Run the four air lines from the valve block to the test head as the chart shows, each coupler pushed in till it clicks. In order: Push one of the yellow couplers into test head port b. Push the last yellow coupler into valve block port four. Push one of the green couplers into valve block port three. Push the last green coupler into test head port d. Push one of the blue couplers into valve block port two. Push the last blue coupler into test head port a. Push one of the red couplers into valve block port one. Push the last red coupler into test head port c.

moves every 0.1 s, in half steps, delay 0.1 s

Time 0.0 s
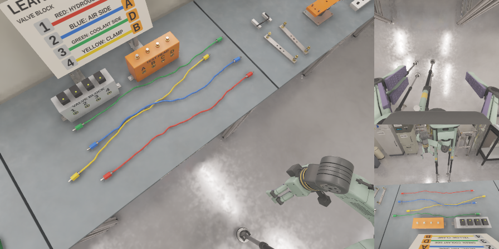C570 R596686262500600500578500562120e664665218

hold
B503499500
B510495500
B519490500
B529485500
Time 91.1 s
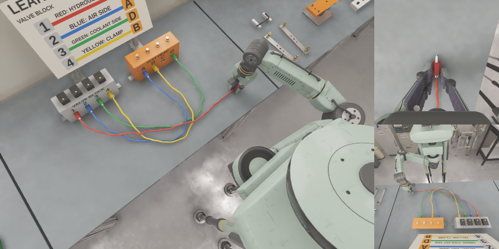C570 R572717369500600500560500420017e642663313

R498488498
R492476500500498500500
R478460504500490500500
R462448511500480500500
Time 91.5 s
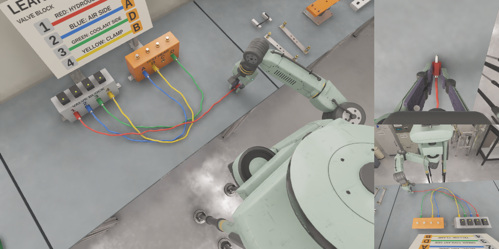C570 R571713369500600500561500421017e641661315

R444446513500470500500
R436452511500466500500
R450466509500474500500e465478537
R470478504500484500500
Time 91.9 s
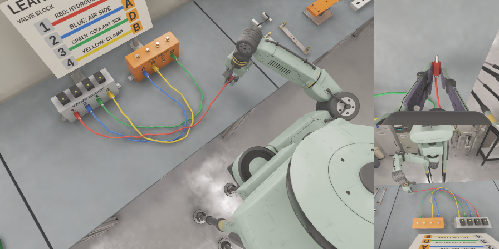C570 R559702372500600500577500436017e633657324

R486488502500492502500
hold
hold
R492500500500494500500
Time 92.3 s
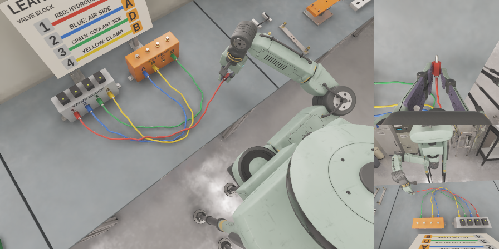C570 R556700372500600500580500440017e632656325

R482502502500488500500
R466500506500480500500
R452498509500472500500
R440498511502466500500
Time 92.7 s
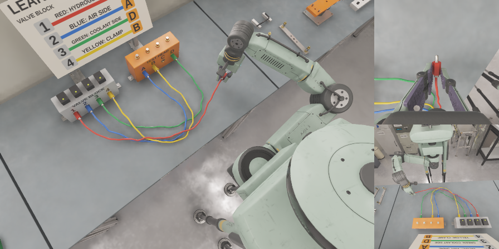C570 R552700373500600500585500447017e629657329

R434500513502462500500
R434498511500462500500e451498543
R434498511500462500500e449498541
R434498511502462500500e447502539
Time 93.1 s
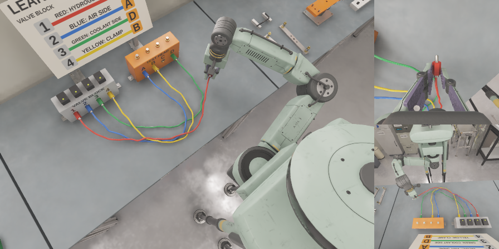C570 R539700375500600500596500472017e619657338

R432500511500462502500e447506537
R430500513500460502500
R432500515500460500500
R432500515502462500500
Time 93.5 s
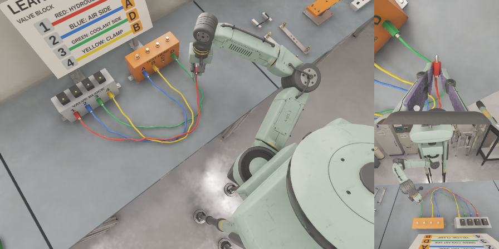C570 R524700378500600500600500501017e606658347

R432498515502462502500
R432500515500460502500
R438502515500460500500e444502519
R448512513502462500500
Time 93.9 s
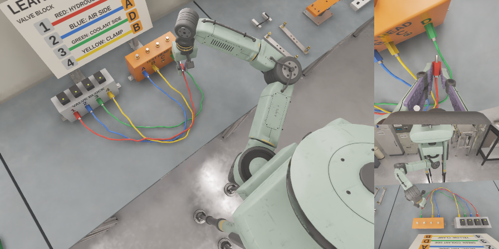C570 R507700382500600499594500534017e589659355

R462520513502464500500
R474526512500468502500
R484524512500476502500
R490518510502486500500
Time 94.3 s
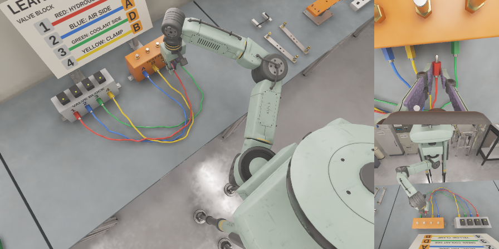C570 R500703384500600500584500555017e584662357

R494510506502494500500
hold
hold
R500500500
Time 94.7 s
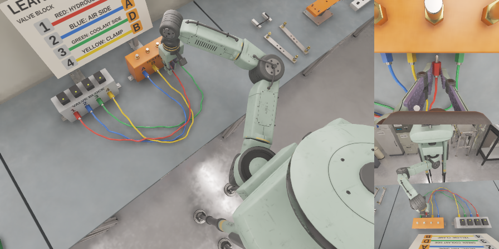C570 R499706386500600501580500560017e583664357

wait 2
R494500504498496500500
R488502508498494498500
R486502512
R486498514
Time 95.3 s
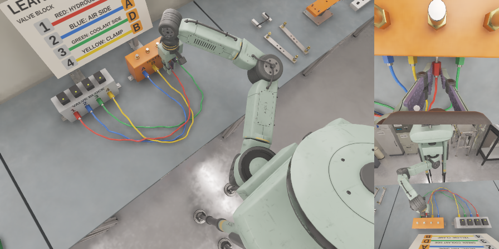C570 R497706387500600499578500562017e580664358

R486498516
R488502516e486494500
R486502516
R486502516
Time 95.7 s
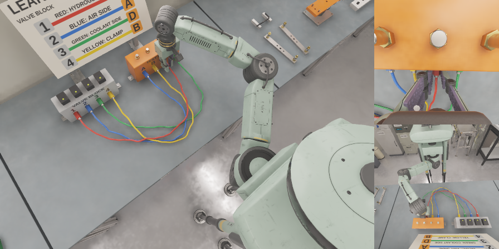C570 R495706390501600499578500562017e576664358

R486502514
R488502512
hold
hold
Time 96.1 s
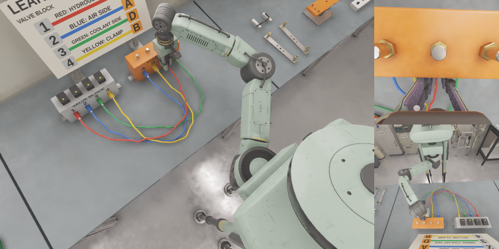C570 R494706391502600499578500562017e574664359

R494502502
R498502498
R498502496
R498502496500498502500
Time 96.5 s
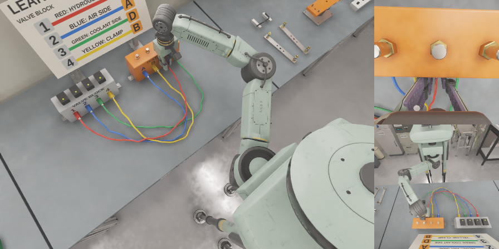C570 R494706391501600500578499562017e575664359

hold
hold
R498500498498500500516
hold
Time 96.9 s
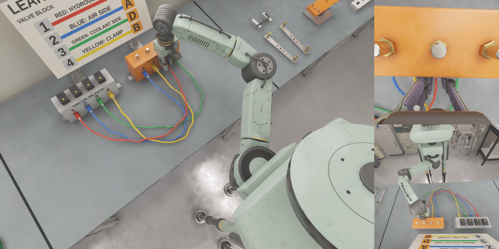C570 R494706391500600500578500562019e576664359

hold
hold
hold
hold
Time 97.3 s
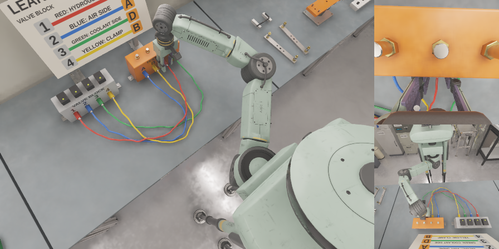C570 R494706391500600499578500562033e575664359

R502496496
R506486492
R518472482
R533458464
R547448447500500500540e552470483
